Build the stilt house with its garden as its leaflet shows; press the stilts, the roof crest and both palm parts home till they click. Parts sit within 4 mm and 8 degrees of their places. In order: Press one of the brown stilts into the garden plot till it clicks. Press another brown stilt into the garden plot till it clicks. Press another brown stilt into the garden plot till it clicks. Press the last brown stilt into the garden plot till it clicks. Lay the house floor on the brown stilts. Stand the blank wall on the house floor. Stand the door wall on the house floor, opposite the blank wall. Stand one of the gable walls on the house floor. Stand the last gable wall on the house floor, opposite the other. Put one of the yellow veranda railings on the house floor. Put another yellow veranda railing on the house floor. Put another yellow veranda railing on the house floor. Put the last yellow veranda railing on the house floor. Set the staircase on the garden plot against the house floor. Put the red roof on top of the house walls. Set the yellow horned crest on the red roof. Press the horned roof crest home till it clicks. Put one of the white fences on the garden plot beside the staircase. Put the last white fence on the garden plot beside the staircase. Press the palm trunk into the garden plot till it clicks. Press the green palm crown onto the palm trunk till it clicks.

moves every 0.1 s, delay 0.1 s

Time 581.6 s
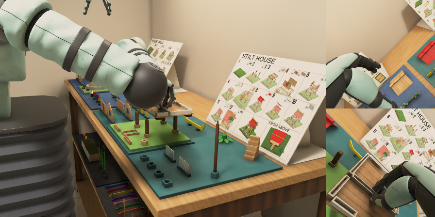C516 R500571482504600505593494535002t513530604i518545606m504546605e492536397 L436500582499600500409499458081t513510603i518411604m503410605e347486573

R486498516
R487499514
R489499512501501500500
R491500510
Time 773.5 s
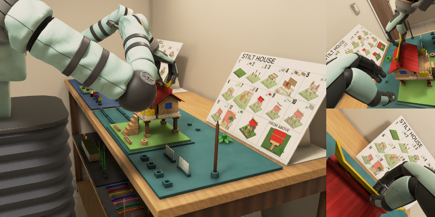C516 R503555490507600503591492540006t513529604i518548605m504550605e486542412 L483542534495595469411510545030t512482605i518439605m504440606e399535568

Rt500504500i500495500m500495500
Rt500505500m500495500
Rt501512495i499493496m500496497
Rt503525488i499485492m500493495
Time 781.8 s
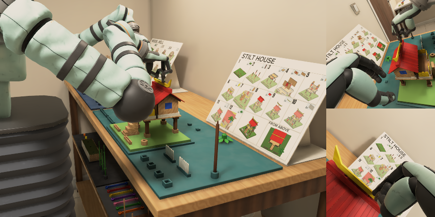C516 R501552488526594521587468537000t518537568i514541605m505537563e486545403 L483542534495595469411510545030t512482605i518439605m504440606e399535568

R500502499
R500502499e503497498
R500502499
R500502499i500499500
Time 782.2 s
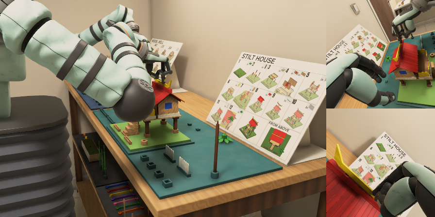C516 R501553488526594521587467537000t518537568i514541605m505537563e486545403 L483542534495595469411510545030t512482605i518439605m504440606e399535568

hold
hold
R500498499
R501494500
R500492503
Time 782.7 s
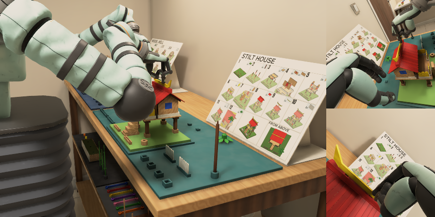C516 R502552488526594521587468537000t518537568i514540605m505537563e486544403 L483542534495595469411510545030t512482605i518439605m504440606e399535568

R497492506
R495495510
R494497513
R494498514
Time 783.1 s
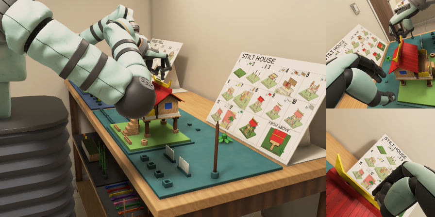C516 R500550492526594521587468537000t518537568i514540605m505537563e486544407 L483542534495595469411510545030t512482605i518439605m504440606e399535569

R494498514
R494498514e500495514
R494498513
R495499511
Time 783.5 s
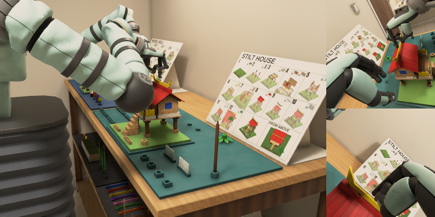C516 R498550500526594521587468537000t518537568i514540605m505537563e485543416 L483542534495595469411510545030t512482605i518439605m504440606e399535569

R496501508
R497503504
R499504501
R499503499
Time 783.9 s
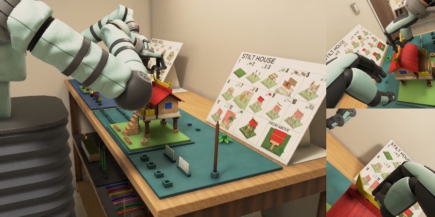C516 R497552503526594521587468537000t518537568i514540605m505537563e484543418 L483542534495595469411510545030t512482605i518439605m504440606e399535569

R499502498
R500502498
R500501499
R500501499
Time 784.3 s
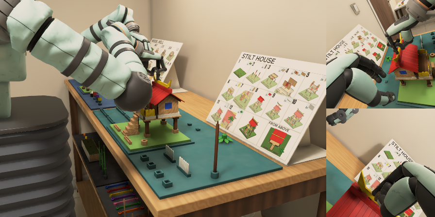C516 R497553503526594521587467537000t518537568i515540604m505537563e484543417 L483542534495595469411510545030t512482605i518439605m504440606e399535569

hold
Ri500501500
hold
hold
R499502499i499503501
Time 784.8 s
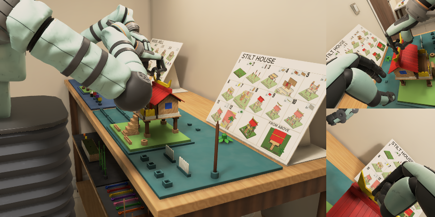C516 R497553503526594521587467537000t518537568i515540604m505537563e484543417 L483542534495595469411510545030t512482605i518439605m504440606e399535568

R499503498i499504501
R500504498
R500505499
Ri500499500
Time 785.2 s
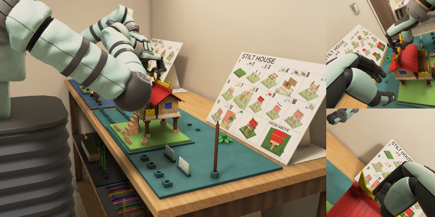C516 R497553502527594521587467536000t518537568i514542604m505537563e484543417 L483542534495595469411510545030t512482605i518439605m504440606e399535568

R501505499i500498500
hold
Ri500501500
Ri500498499
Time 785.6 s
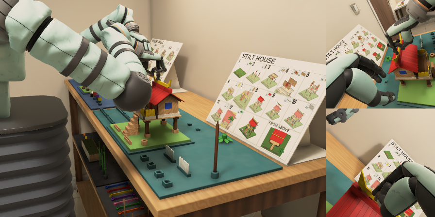C516 R497553503527594522587467536000t518537568i514540605m505537563e484543417 L483542534495595469411510545030t512482605i518439605m504440606e399535568

hold
Ri500499500
R500501499
R500497499
